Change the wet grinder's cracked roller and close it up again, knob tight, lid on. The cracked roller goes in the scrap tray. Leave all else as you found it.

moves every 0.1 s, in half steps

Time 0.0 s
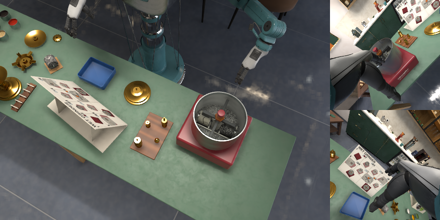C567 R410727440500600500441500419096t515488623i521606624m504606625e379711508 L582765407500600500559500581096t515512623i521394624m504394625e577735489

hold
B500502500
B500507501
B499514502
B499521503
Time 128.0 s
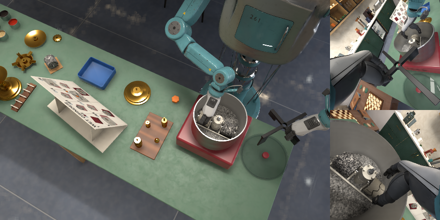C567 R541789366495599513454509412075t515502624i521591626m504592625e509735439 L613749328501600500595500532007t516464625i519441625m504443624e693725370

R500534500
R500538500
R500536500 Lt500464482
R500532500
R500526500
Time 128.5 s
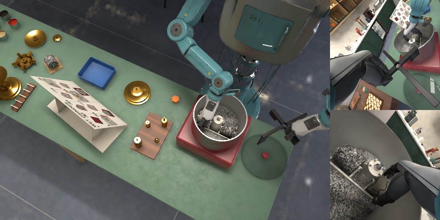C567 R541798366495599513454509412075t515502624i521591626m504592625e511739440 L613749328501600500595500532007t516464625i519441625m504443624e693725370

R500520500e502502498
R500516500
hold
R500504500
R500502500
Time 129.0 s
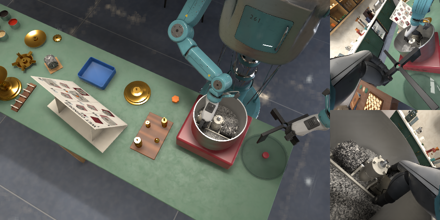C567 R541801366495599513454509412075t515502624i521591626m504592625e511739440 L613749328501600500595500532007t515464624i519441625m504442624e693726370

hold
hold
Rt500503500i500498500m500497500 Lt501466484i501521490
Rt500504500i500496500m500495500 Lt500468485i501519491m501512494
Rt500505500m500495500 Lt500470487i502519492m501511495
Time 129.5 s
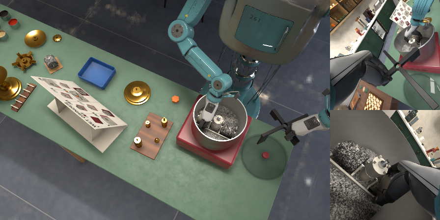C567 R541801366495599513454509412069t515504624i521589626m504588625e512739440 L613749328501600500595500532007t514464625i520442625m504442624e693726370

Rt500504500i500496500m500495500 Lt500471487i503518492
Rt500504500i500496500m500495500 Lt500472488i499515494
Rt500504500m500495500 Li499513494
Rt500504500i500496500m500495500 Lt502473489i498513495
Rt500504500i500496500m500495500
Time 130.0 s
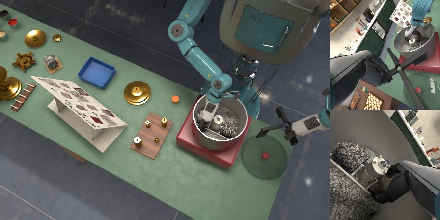C567 R541801366495599513454509412058t515510624i521583626m504582625e511739440 L613749328500600500595500532008t513465625i521442625m505441625e693726370

Rt500499500i500496500m500499500 Li499513495
Rt500499500i500496500 Lt503474489
Rt500501500i501500500m500499500
Rt500513499i500494499m500495499
Rt501523497i500487498m500492498
Rt502528495i499483497m500490498
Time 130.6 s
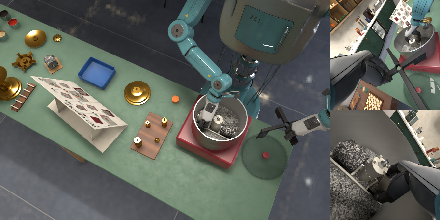C567 R541801366495599513454509412054t515512624i521580625m504580625e511739440 L613749328500600500595500532008t513465625i521442625m505441625e693726370

Rt502526496
Rt502528495i499482497m500488498
Ri500482497 Lt504474489
Rm500489498
hold
hold
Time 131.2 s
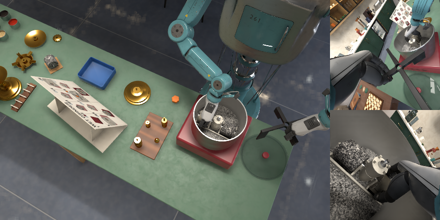C567 R541801366495599513454509412054t515511624i521579625m504580625e511739440 L613749328501600500595500532008t514465625i521442625m505441625e693726370

R500498500
R500494500
R500490500
R500486500
R500482498
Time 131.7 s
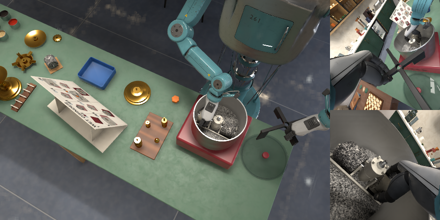C567 R541800366495599513454509412054t516511624i521579625m504580625e511739440 L613749328501600500595500532008t514465625i521442625m505441625e693726370

R500478498
R500474500
R500472502
R500476502
R502482500 Lt504474489
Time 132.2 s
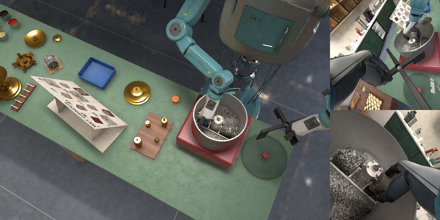C567 R541794366495599513454509412054t516511624i521579625m504580625e510737440 L613749328500600500595500532008t514465625i521442625m505441625e693726370

R500490500
hold
hold
R500488500
R500476500
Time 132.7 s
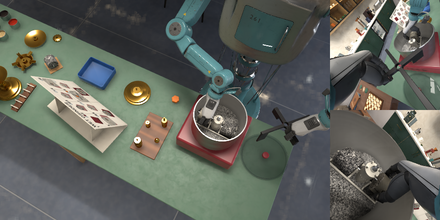C567 R541793366495599513454509412054t516511624i521579625m504580625e509737440 L613749328501600500595500532008t515465625i521442625m505442625e693726370

R500462500
R500452500
R502440500t500528495m501489498e488476489
R502432502e488472487
R502428502e488470487
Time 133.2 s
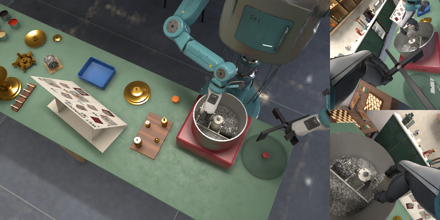C567 R541779366495599513454509412054t515511624i521579625m505580626e507732438 L613749328500600500595500532008t515465625i521442625m505442625e693726370

R500426502e491470486
R500426500e491470486
R500428500e493470484
R500440500e496474487
R500454498e498480489
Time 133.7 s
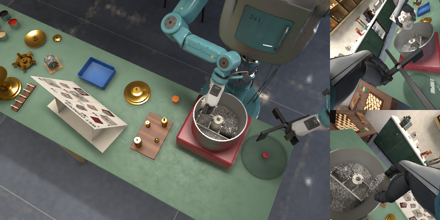C567 R541762366495599513454509412054t514511624i521579625m505580626e505725435 L613749328500600500595500532008t515465625i521442625m505442625e693725370

R500474498e500488492
hold
Rt503528495m500489497
hold
hold
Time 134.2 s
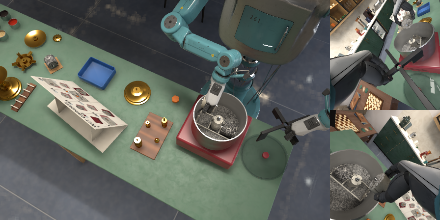C567 R541760366495599513454509412054t516511624i521579625m505580625e504724434 L613749328501600500595500532008t515465625i521442625m505442625e693726369

B500499500
B500494500
B500487500
B500479500
B500471501
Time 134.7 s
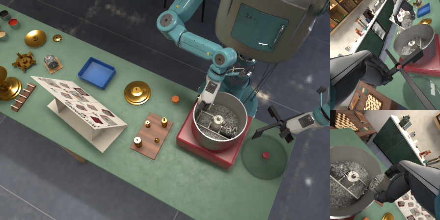C567 R535760369495599513454509412054t516511624i521579625m505580625e500724436 L607749331500600500595500532008t515465625i521442625m505442625e688726372

B500464501
B500459500
B500453500
B500448501
B500443501
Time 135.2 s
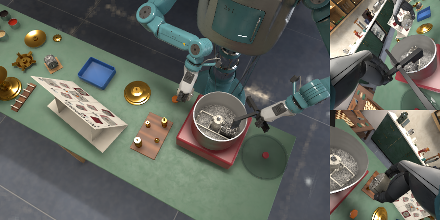C567 R513760380495599513454509412054t516511624i521579625m505580625e479724447 L585749343500600500595500532008t515465625i521442625m505442625e668726383

B500439501
B500435501
B500432501
B500430501
B500429501
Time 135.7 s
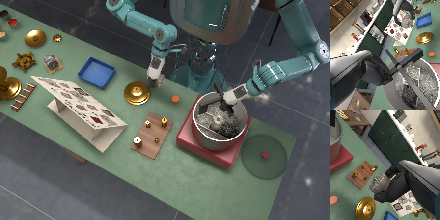C567 R481760397495599513455509411054t516511624i521579625m505580625e447724463 L553749360500600500594500533008t515465625i521442625m505442625e636726400

B500429501
B500429501
B500429501
B500431501
B500433500
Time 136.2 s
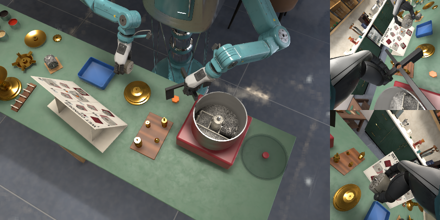C567 R446760414495599513455509411054t516511624i521579625m505580625e413724480 L519749377501600500594500533008t515465625i521442625m505442625e602726418

B500436500
B500440501
B500445501
R502496500500500502500 B500450501
B500455501
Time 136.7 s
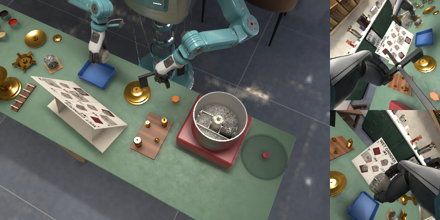C567 R419760428494599513455509411054t516511624i521579625m505580625e385724495 L492749391501600500594500533008t515465625i521442625m505442625e574726432

B500461500
R502498498 B500467500
B500474500
B500481501
B500489500
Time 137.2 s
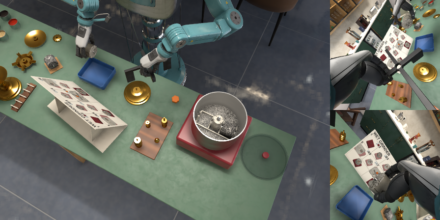C567 R406760435494599513455509411054t516511624i521579625m505580625e370724502 L479749398501600500594499533008t515465625i521442625m505442625e559726440

B500495500
hold
hold
hold
hold
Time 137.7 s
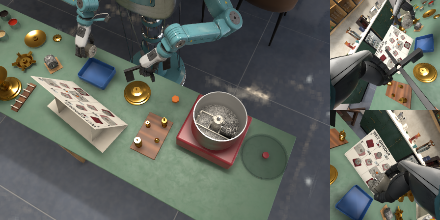C567 R406760435494599513455509411054t516511624i521579625m505580625e369724502 L479749398501600500594500533008t515465625i521442625m505442625e558726441

R497510504
R496524507
R493542513 Lt504474490m500512494
R491554515
R486570518
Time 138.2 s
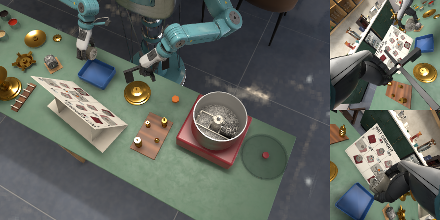C567 R404770438494599513455509411054t516511624i521579625m505580625e368728506 L479749398501600500594500533008t517465625i521442625m505443624e558726441

R484582519
R485590524
R485592524e495530536
R485590524e496526532
R483588523e498528532 Lt501474489m500510495
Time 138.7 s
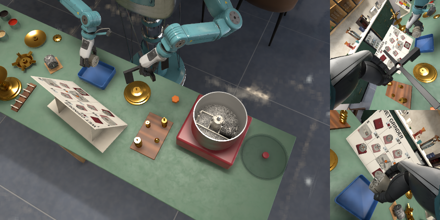C567 R400794443494599513455509411054t516511624i521579625m505580625e367736515 L479749398501600500594500533008t517465625i521442625m505443624e558726441

R485588526e504530531
R485588524e506528530
R488588520e514528523
R493588515e520528514
R499580506e524524505
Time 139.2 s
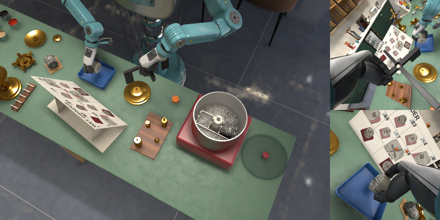C567 R397818448494599513455509411054t516511624i521579625m505580625e370744521 L479749398501600500594500533008t517465625i521442625m505443624e558726441

R502568502
R502554500
R500542500
R500532500
R500524500 Lt500474490
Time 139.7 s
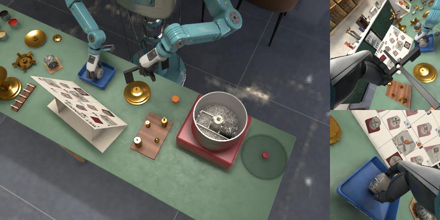C567 R397831448494599513455509411054t516511624i521579625m505580625e376749521 L479749398501600500594500533008t517465625i521442625m505443624e558726441

R500514500
R500506500
hold
R500500500
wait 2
R500502500t500522497i499487499m500492499
Rt500507500i500496500m500497500
Rt500499500i500501500m500501500
R500502502t500499500i500501500m500501500
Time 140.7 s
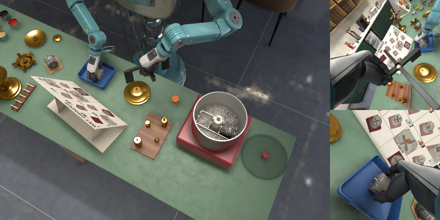C567 R397832448494599513455509411056t516510625i521580626m505580626e377750521 L479749398501600500594500533008t516465625i521442625m505443624e558726441

Rt500499500i500502500m500502500
Rt500498500i500502500m500502500
Rt500495500i500506500m500506500
Rt500491500i500511500m500511500
Rt500493500i500509500
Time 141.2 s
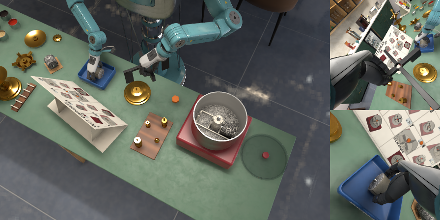C567 R397833448494599513455509411069t516504625i521587626m505587626e377750521 L479749398501600500594500533008t516465625i521442625m505443624e558726441

Rt500497500 Lt500473489
hold
hold
R498486498
R498470498t500501500m499503500
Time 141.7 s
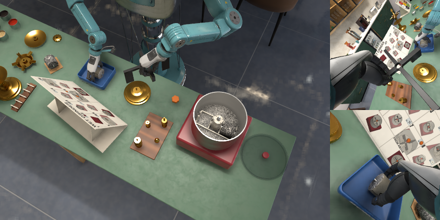C567 R397832448494599513455509411077t516500625i521592626m505591626e377750521 L479749398501600500594500533008t516465625i521442625m505443624e558726441

R500454500m499503499
R502444502m500501500e471478500
R498430502m500499500
R490424500
R475430503500504500500
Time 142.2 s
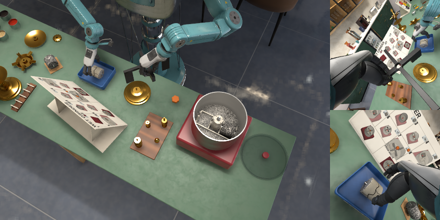C567 R397816448494599512455508411077t516501625i521592626m504593625e370744522 L479749398500600500594500533008t516465625i521442625m505443624e558726441

R462446509500508500500
R444466513502514500500
R427484518502516500500
R417494520500518500500e466478530
R410498521500520500500e465476532
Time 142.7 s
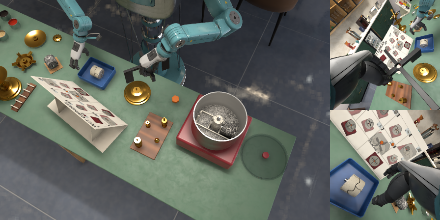C567 R381808452495599513445508417076t516501625i521592626m504593625e361739528 L479749398500600500594500533008t516465625i521442625m505443624e558726441

R408498523500520500500
R406498522500520500500
R407500525500520500500
R406500524500520500500
R410500523500520500500
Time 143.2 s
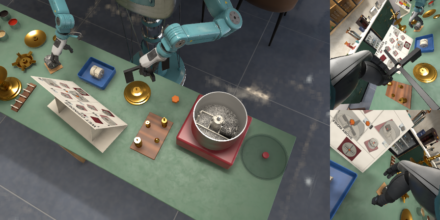C567 R357808459498599514431509428076t516501625i521592626m504593625e354734537 L479749398500600500594500533008t516465625i521442625m505443624e558726441

R412500521500520500500e482480517 Lt500474489m499509495
R414500522500520500500
R414500522500518500500
R420510521500516500500 Lm501508496
R433524519500516502500
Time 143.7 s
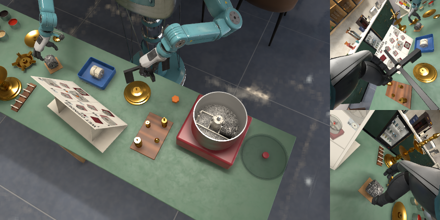C567 R335808465501599514420509441076t516501625i521592626m504593625e351730541 L479749398500600500594500533008t515465625i521442625m503442624e558726441

R459540510
R483548503
R496544499500500500500
R500536498
R500520500
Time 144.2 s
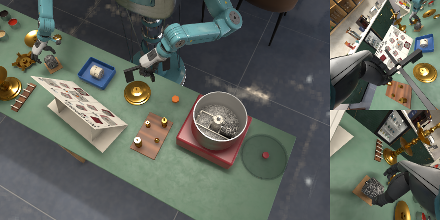C567 R330819466502599514417509444076t516501625i521592626m504593625e354735538 L479749398501600500594500533008t515465625i521442625m504442624e558726441

hold
hold
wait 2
R500510500
R500520500
R502532500500498500500
